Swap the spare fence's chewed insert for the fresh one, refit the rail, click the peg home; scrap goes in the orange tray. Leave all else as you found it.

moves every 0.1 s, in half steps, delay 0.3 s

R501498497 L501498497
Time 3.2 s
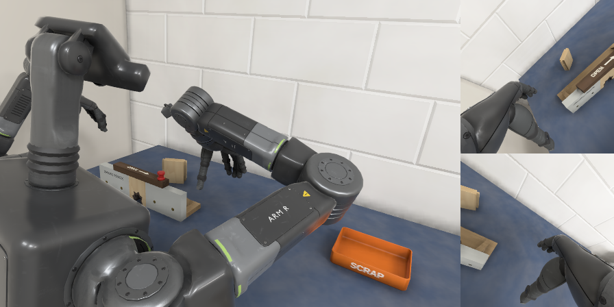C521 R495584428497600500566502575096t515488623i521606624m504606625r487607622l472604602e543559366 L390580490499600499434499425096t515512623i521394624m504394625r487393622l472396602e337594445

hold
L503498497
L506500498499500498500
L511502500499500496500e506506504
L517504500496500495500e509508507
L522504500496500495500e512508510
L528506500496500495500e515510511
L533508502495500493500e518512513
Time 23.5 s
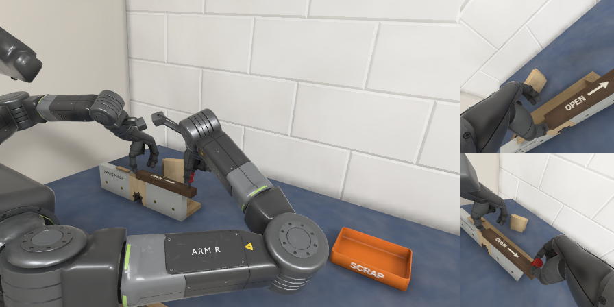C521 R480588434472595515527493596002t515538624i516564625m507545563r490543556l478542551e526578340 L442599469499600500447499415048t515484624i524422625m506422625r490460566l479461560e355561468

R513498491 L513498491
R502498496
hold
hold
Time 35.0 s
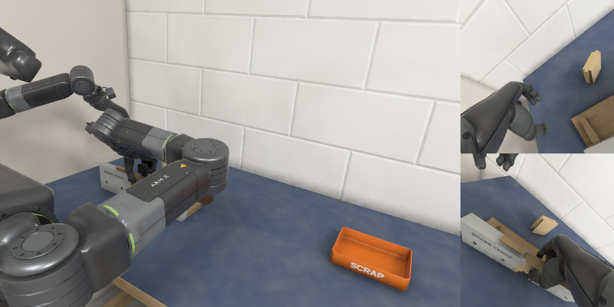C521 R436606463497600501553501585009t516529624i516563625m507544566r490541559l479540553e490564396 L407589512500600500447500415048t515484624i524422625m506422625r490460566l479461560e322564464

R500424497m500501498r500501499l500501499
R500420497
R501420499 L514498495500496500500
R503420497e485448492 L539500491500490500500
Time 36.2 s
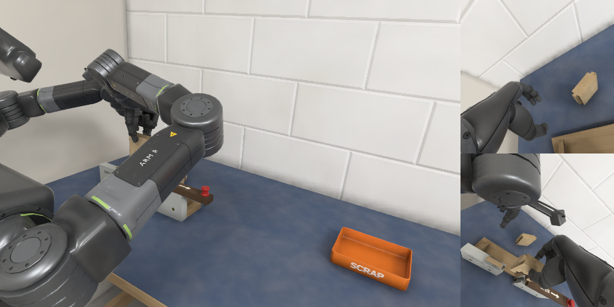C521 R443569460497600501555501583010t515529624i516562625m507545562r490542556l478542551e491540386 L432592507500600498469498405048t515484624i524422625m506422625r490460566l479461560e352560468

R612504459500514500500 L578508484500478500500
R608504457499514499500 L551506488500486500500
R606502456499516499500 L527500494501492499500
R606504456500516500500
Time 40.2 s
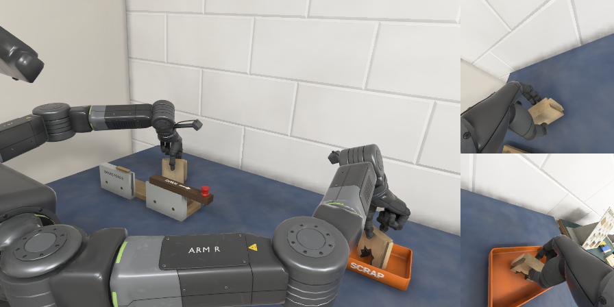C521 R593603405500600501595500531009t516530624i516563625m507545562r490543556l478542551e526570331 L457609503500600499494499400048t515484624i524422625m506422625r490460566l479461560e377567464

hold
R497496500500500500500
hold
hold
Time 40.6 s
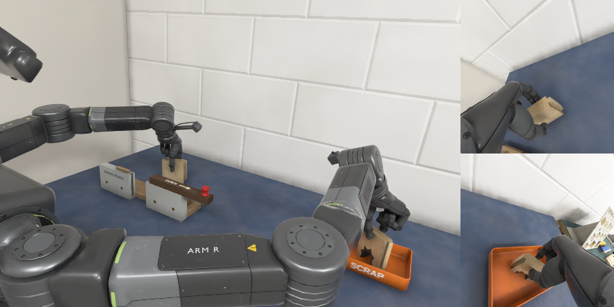C521 R593603405500600501595500531009t515530624i516563625m507545562r490543556l478542551e526570331 L457610503500600499494499400048t515484624i524422625m506422625r490460566l479461560e377567464

hold
hold
R497496500
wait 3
Rt502513496i502486496 Lt500498500i500502500m500502500
Rt501505499i501495499 Lt500495500i500505500m500505500
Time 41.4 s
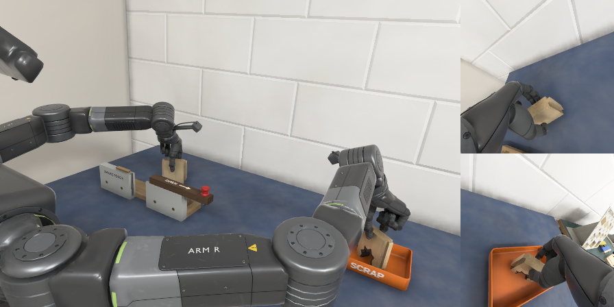C521 R593603406500600501595500531009t515530624i516563626m507545562r490543556l478542551e526570331 L457610503500600499494499400048t515484624i524422625m506422625r490460566l479461560e377567464

Rt500499500i500501500
Rt500499500i500501500 Lt500496500i500505500m500505500
Rt500499500i500502500 Lt500497500i500505500m500505500
Rt500498500i500502500 Lt500497500i500505500m500505500
Rt500495500i500505500m500500501r500499501l500500501 Lt500497500i500505500m500505500
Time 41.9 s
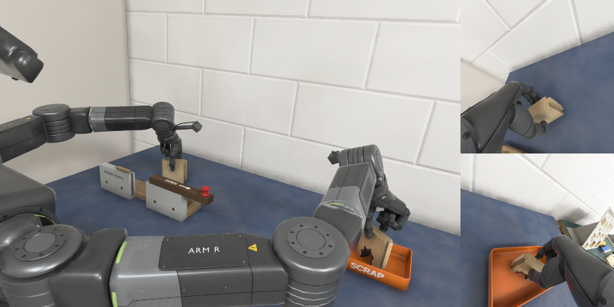C521 R593603406500600501595500531012t516528625i516565626m507545562r490543556l478542551e526570331 L457610503500600499494499400038t515480624i524428625m506427625r490460566l479461560e377567464

Rt500490500i500509500m500499505r500498503l501498503 Lt500496500i500505500m500505500
Rt500490500i500510500m500498507r500497504l501497504 Lt500496500i500505500m500505500
Rm499498508r500499506l500499504 Lt500496500i500505500m500505500
Rm499500506r500499505l500499503 Lt500496500i500505500m500505500
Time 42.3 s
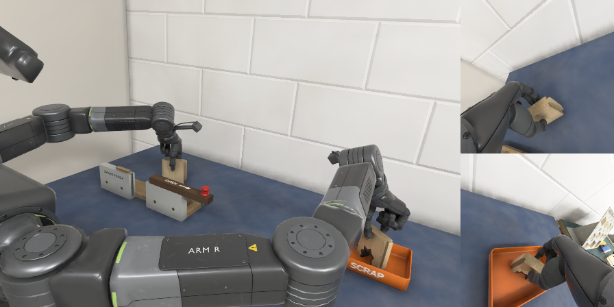C521 R593603406500600501595500531020t515523625i516571626m507545564r490542557l478541552e526570331 L457610503500600499494499400028t515476624i524434625m506434625r490460566l479461560e377567464

Rm500500504r500499503 Lt500501500i500501500m500501500
Rr500500502l500500502 Lt500494499i499503499m500502499r500500499l500500499
Rm500500502r500500502l501500502 Lt501486497i499505498m500505498r500500497l500500497
R496494498i499500500 Lt502481495i499508498m500507497l501500497
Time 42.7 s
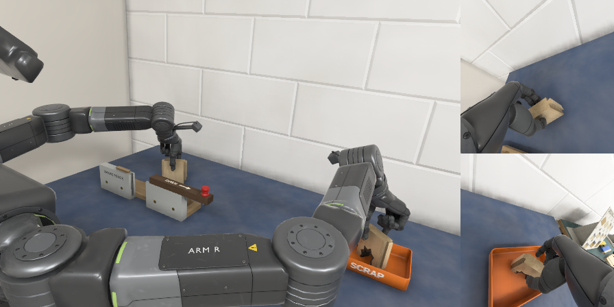C521 R593603406500600501595500531029t515516625i516577626m506543573r490540564l478539556e526570331 L457610503500600499494499400022t515475625i524438626m506438626r490460566l479461560e377567464

R493476501l501500502 Lt502483495i499508497r500500497
R486456502500496500500r500500501 Lt502483495i498510497m499510496r500500497l501499498
R453450511503486503500l500500501 Lr500500497l500500498
R416462518505478506500 Lr500500497l500500498
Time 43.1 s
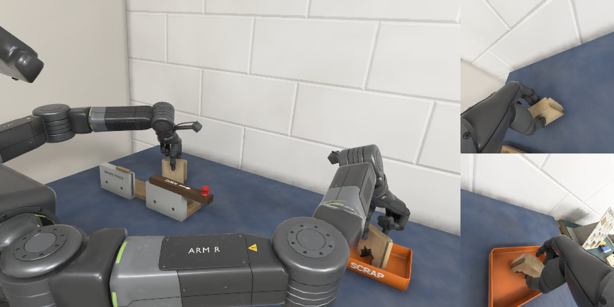C521 R593602405500600501595500531030t515516625i515578626m506543574r490540565l479539559e526569331 L457610503500600499494499400020t515472624i524438626m507438625r490460563l479461557e377567464

R393470526508472506500 Lr500500497l500500498
R384476528508470506500
R381480531508468506500 Lt501483495i499510497m500509497r500499498l500499498
R383486530508468506500
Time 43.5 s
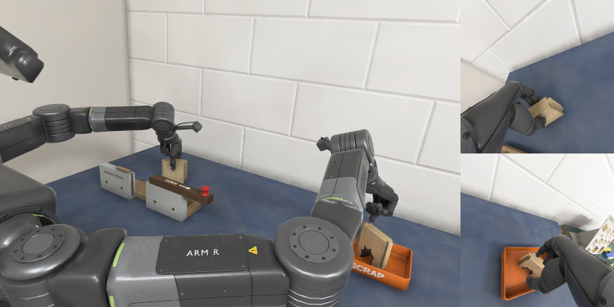C521 R579595409497600504590501543030t515516625i515578626m506543574r490540566l479539560e526568326 L457610503500600499494499400019t515472624i523438626m506438625r490460560l479460554e377567464

R384488531508468506500
R386488530510470507500 Lm499509496r499499499l500499498
R384488528510470507500
R384488526507468507500e500496500
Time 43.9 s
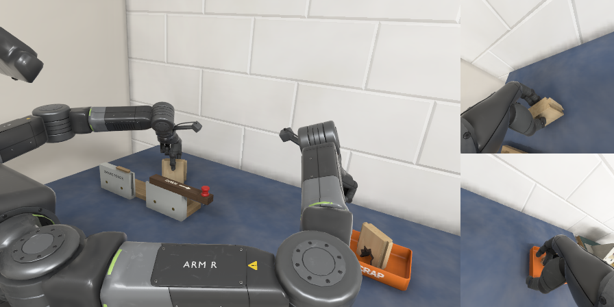C521 R556592415493599508579501562030t515516625i515578626m506543574r490540566l479539560e526569321 L457610503500600499494499400019t515472624i524438626m507438626r491460558l479459553e377567464

R386488527507468507500e500494503 Lr500499499
R384486528510468507500e501498510
R386486530510468507500e501496516
R384486528508468506500
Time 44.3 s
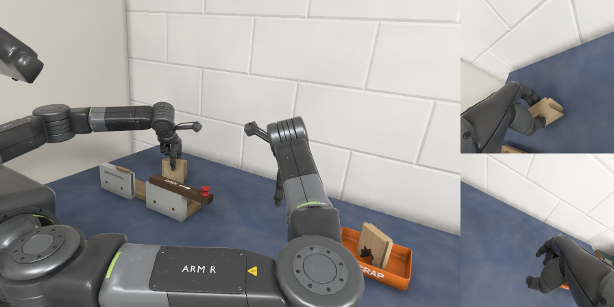C521 R533590420486598511564500577030t515516625i515578626m506543574r490540566l479539560e526569320 L457610503500600499494499400019t515472624i524438626m506438626r490459557l478458551e377567464

R386484530508470506500
R387486528508470506500
R394484527508470506500
R403482525508472506500
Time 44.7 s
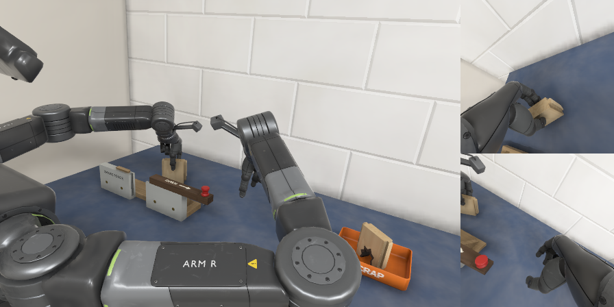C521 R510587426480597514546497589030t515516625i515578626m506543574r490540566l479539560e526568324 L457610503500600499494499400019t515472624i524438626m506439625r490458556l478458551e377567464

R429488517505480506500
R450492511504488504500
R474496505501494501500
hold
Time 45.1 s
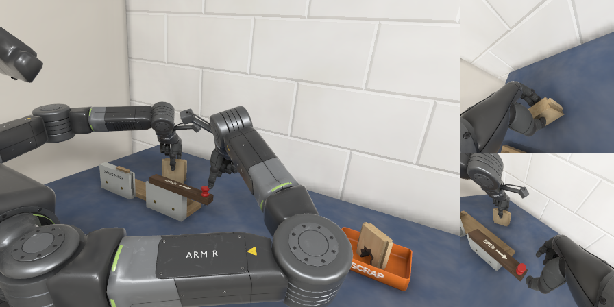C521 R492585430473595514529494596030t515516625i515578626m506543574r490540566l479539560e526567331 L457610503500600499494499400019t515472624i524438626m506439625r490458556l478458551e377567464

hold
hold
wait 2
R494498500
hold
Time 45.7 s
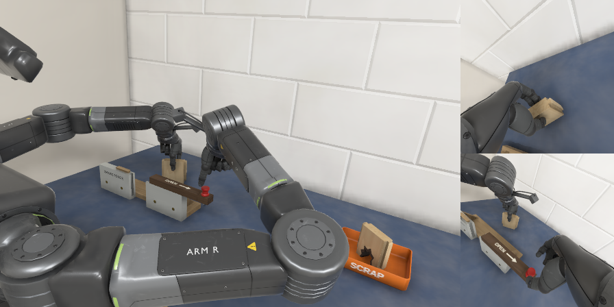C521 R489584431472595514526494596030t515516625i515578626m506543574r490540566l479539560e526567333 L457610503500600499494499400019t515472624i524438626m506439625r490458556l478458551e378567464

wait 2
L493472493
L486446483499506499500
L472430461494516497500
L457432439490526498500
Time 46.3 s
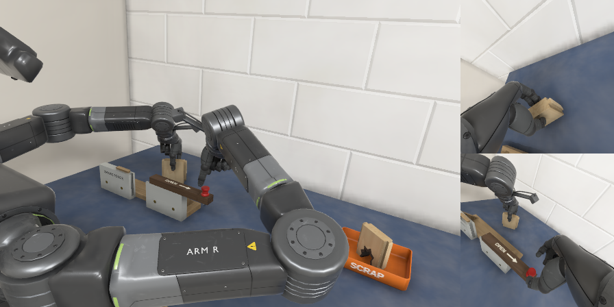C521 R489584431472595514526494596030t515516625i515578626m506543574r490540566l479539560e526567333 L457610503500600499494499400019t515472624i524438626m506439625r490458556l478458551e377567464

L450432423489532497500e433474513
L451436418487534495500e436478510
L451438415486536497500e440478506
L449442413486536497500
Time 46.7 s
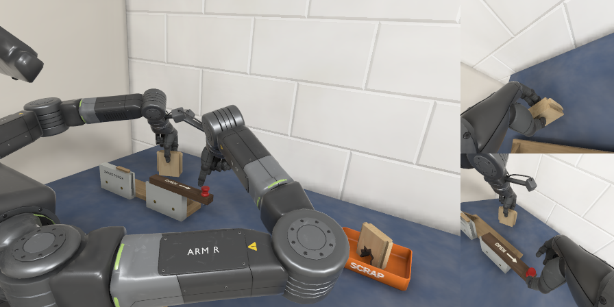C521 R488584431472595514526494596030t515516625i515578626m506543574r490540566l479539560e526567333 L451597494501600495481495402019t515472624i524439626m506439625r490458556l478458551e367561466

L452450419486534497500
L456470429487530498500
L471492454490520498500
L484512474494510500500
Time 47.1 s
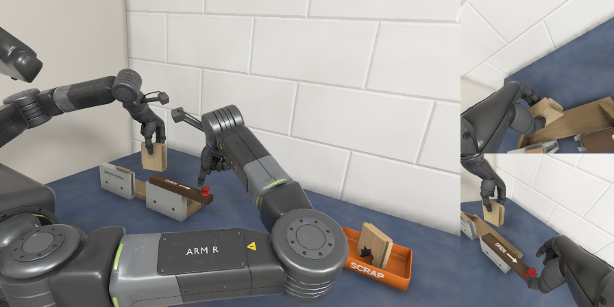C521 R488584431472595514526494596030t515516625i515578626m506543574r490540566l479539560e526567333 L443586477502599487458488410019t515472624i524439626m506439625r490458556l478458551e355558467

L495514488
hold
L499498499
hold
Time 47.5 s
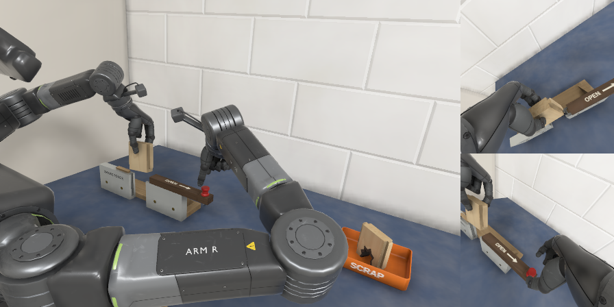C521 R488584431472595514526494596030t515516625i515578626m506543574r490540566l479539560e526568333 L438585468500598481448484416019t515472624i524439626m506439625r490458556l478458551e351560468

hold
L499502501497502500500
L501508501
L501510501497502500500
L499508501
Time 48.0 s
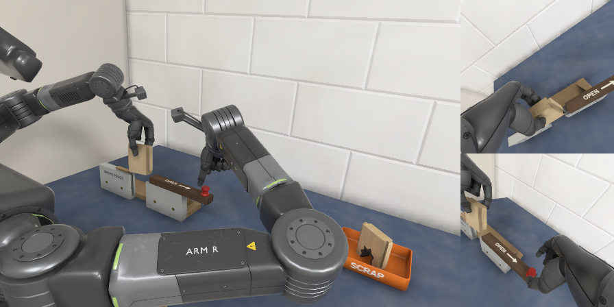C521 R488584431472595514526494596030t515516625i515578626m506543574r490540566l479539560e526567333 L438586468500598481448484416019t515472624i524439626m506439625r490458556l478458551e351560468

L497506500
L496506498
L494504500
L493502501501500501500
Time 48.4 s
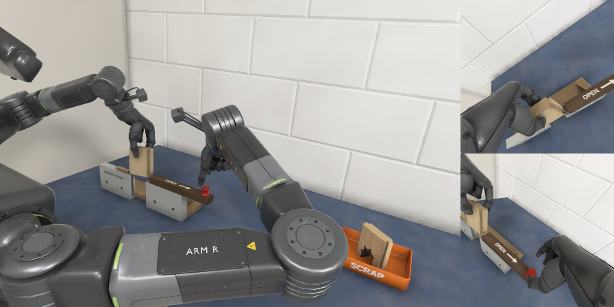C521 R488584431472595514526494596030t515516625i515578626m506543574r490540566l479539560e526567333 L439588468500598479447482417019t515472624i524439626m506439625r490458556l478458551e351562468

L494498500504500504500
L497498497504500507500
hold
hold
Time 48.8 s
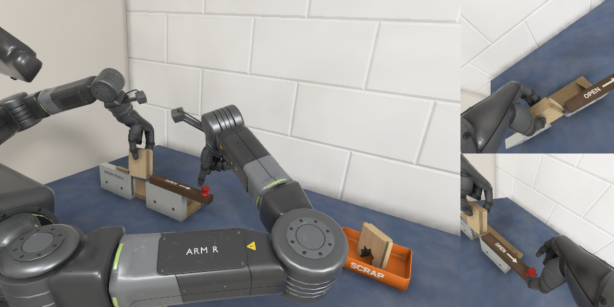C521 R488584431472595514526494596030t515516625i515578626m506543574r490540566l479539560e526567333 L438589469499598480447482417019t515472624i524439626m506439625r490458556l478458551e351562468

L497496500
hold
hold
L502498496505500506500
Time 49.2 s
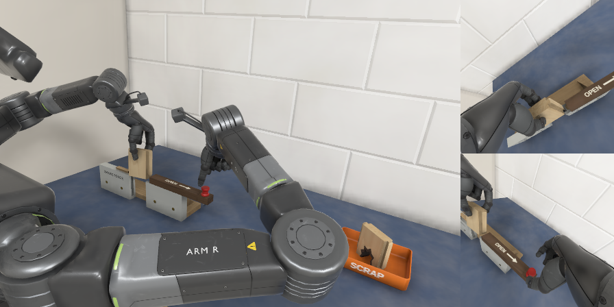C521 R489584431472595514526494596030t515516625i515578626m506543574r490540566l479539560e526567333 L438589468496598481447482417019t515472624i524439626m506439625r490458556l478458551e352561468

L506498492509500513500
L506498492508502512500
L502500496
L497500500501502501500
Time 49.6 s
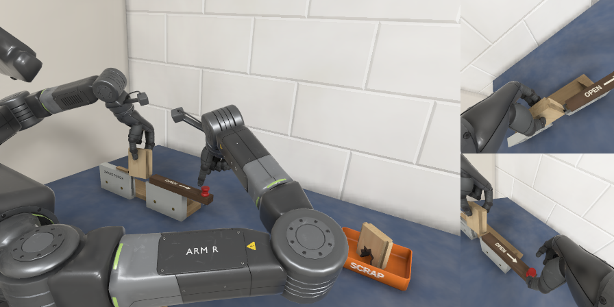C521 R488584431472595514526494596030t515516625i515578626m506543574r490540566l479539560e526567333 L438589468494598483448482417019t515472624i524439626m506438626r490458556l478458551e354560468

L497502500500504500500
L497500500500504500500
L497500500500504500500
L499498499501502501500
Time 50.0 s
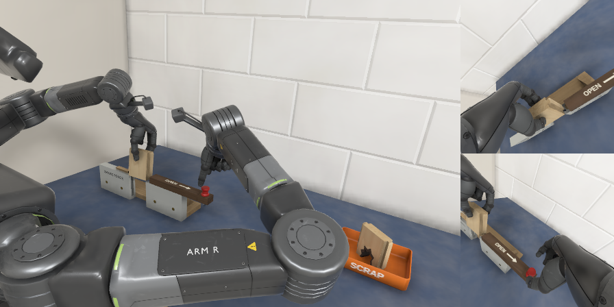C521 R488584431472595514526494596030t515516625i515578626m506543574r490540566l479539560e526567333 L439589468490598486447482417019t515472624i524439626m506439625r490458556l478458551e356560467

L500500497
L499500496504500502500
L497500494508500500500
L496498490514498498500
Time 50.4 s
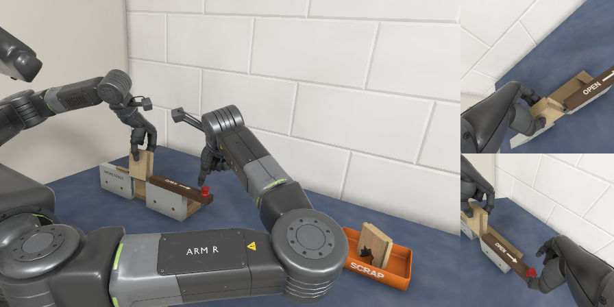C521 R488584431472595514526494596030t515516625i515578626m506543574r490540566l479539560e526567333 L439590468489598486446482418019t515472624i524439626m506439625r490458556l478458551e356560468

L495498486519498494500e493488498
L492496486517498492500
L491496487514498492500
hold
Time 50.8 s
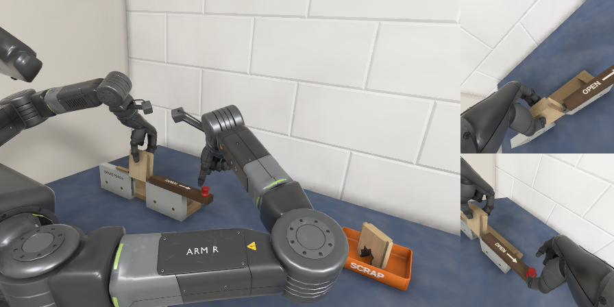C521 R489584431472595514526494596030t515516625i515578626m506543574r490540566l479539560e526568333 L439590467489599493446488417019t515472624i524439626m506439625r490458556l478458551e356559467

L497498497504500499500
L497498500t500482495r500499499
hold
hold
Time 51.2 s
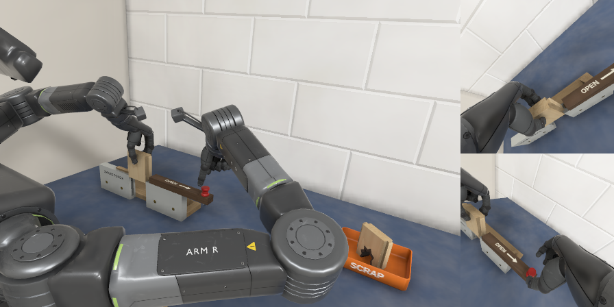C521 R488584431472595514526494596030t515516625i515578626m506543574r490540566l479539560e526568333 L438590465494600501447498415019t515472624i524439626m506439625r490458556l478458551e355558467

L497500500499500499500
L496502501
L496504501499500499500
L494504500
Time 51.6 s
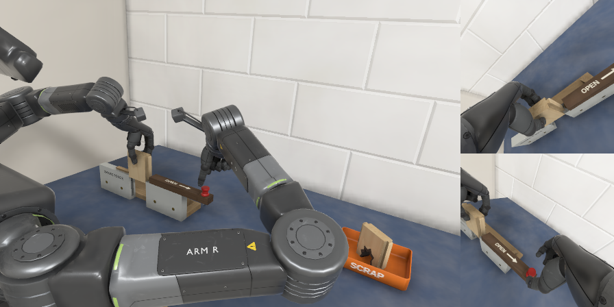C521 R488584431472595514526494596030t515516625i515578626m506543574r490540566l479539560e526568333 L438590465494600502447498415019t515472624i524439625m506439625r490457556l478458551e355558467

L497510500
L497514500
L497516500
L497512500
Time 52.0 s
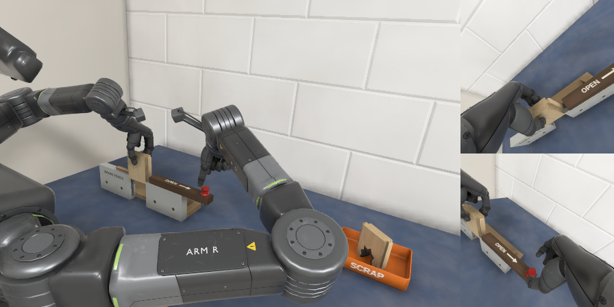C521 R488584431472595514526494596030t515516625i515578626m506543574r490540566l479539560e526568333 L438591465495600501447498415019t515472624i524439625m506439625r490457556l478458551e354559467

L497506500
L497502500
hold
hold
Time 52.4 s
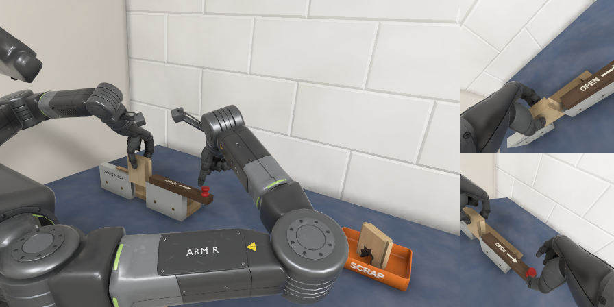C521 R489584431472595514526494596030t515516625i515578626m506543574r490540566l479539560e526568333 L438594465494600501447498415019t515472624i524439625m506439625r490457556l478458551e354560468

hold
L497516500
L497536500
L499550501
L499552501
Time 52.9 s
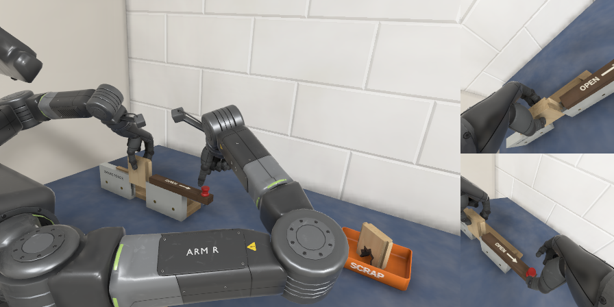C521 R489584431472595514526494596030t515516625i515578626m506543574r490540566l479539560e526568333 L438594465495600501447498415019t515472624i524439625m506439625r490457556l478458551e354561468

L499548501
L497538500
L497526500
L497516500e500506500
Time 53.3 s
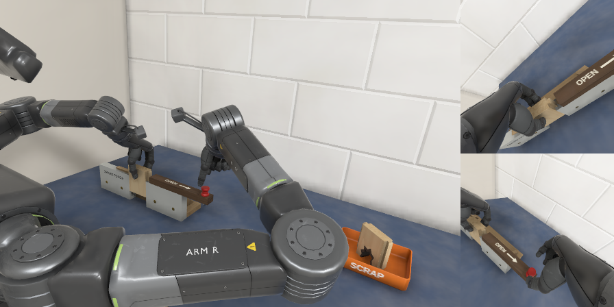C521 R488584431472595514526494596030t515516625i515578626m506543574r490540566l479539560e526568333 L438605465494600501447498415019t515473624i524439625m506439625r490457556l478458551e353567469

L497508500
hold
hold
R500520494 L497502500t501486496i499506498m500506497
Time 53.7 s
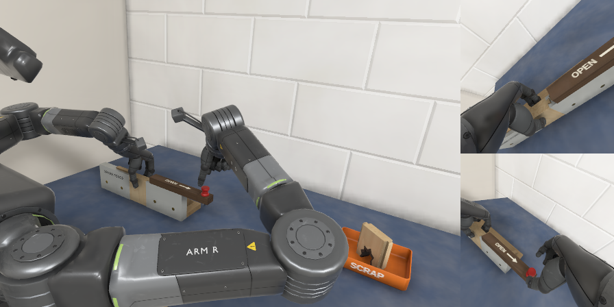C521 R488584431472595514526494596030t515516625i515578626m506543574r490540566l479539560e526568333 L438610465495600501447498415019t514473624i524439625m506439625r490457556l478458551e353569469

R500540489501500501500e502516476 Lt500495499i500502499m500502499
R500548489e502516473 Lt500501500i500499500m500499500
R499536496 Lt500501500i500498500m500498500
R499520499 Lt500501500i500498500m500498500
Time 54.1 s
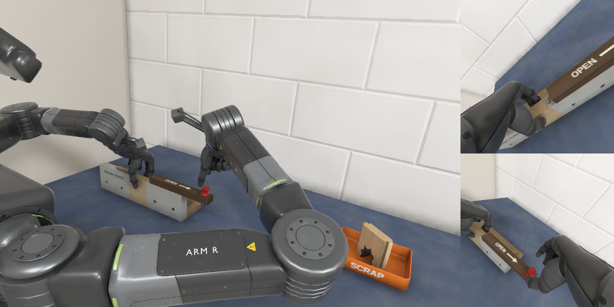C521 R489587431472595514526494596030t515516625i515578626m506543574r490540566l479539560e526569331 L438610465495600501447498415020t515473624i524439625m506439625r490457556l478458551e353569469

Lt500502500i500498500m500498500
L499498499t500505500i500493500m500493500r500501502l500501501
R496498498 Lt500510499i500488500m500488500
Lt501509500i500488500m500488500r500500505l500501504
